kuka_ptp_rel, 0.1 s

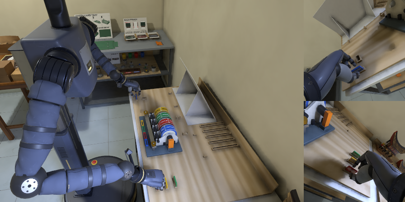R joints -21 46 -15 104 13 -27 32, 400 -328 43, 14 2 -99, 98 13 14, 10, tips 15 29 124, 15 65 125, 6 44 75, -10 40 66, -21 39 59. L joints -39 59 -20 115 -31 -37 92, 298 360 47, 14 2 -99, -98 -13 -15, 10, tips 15 -29 124, 15 -65 125, 6 -44 74, -10 -40 66, -21 -39 59. Torso joints 847. Base. Camera 358 -786 891, 4 78 -62, 100 -5 -1

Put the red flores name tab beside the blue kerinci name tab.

R: PTP_REL {A1 -1.09, A2 -0.72, A3 1.02, A4 -0.40, A5 -0.99, A6 2.31, A7 0.08}
L: PTP_REL {A1 -0.86, A2 -1.70, A3 1.06, A4 -0.56, A5 -3.46, A6 0.83, A7 1.11}
L: GRIP(10.5)
